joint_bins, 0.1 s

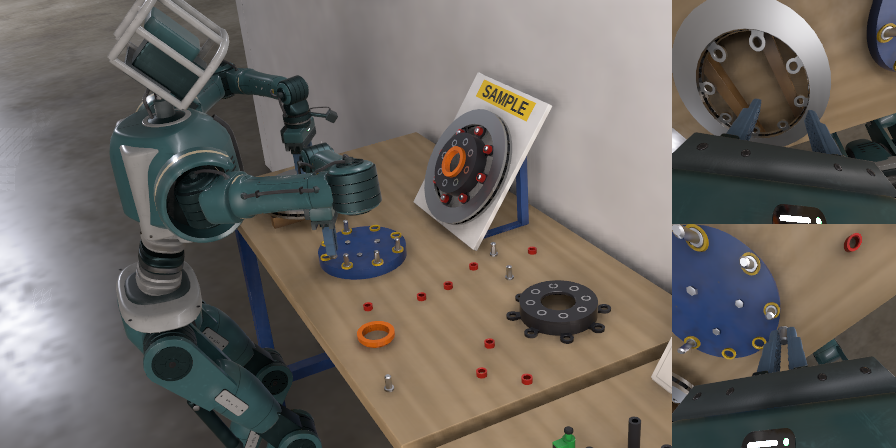R joints 101 42 -106 135 -90 79 -62, 304 -131 83, 1 -1 -100, -45 -89 1, 11. L joints 91 60 -86 129 -87 93 -144, 350 213 127, 1 0 -100, -55 -84 0, 62. Torso joints 375. Base. Camera -75 -1711 968, 22 86 -45, 94 -30 -13

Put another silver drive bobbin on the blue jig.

127 115 131 123 129 128 134 16 128 128 128 128 128 128 128 144 128 128 128 128
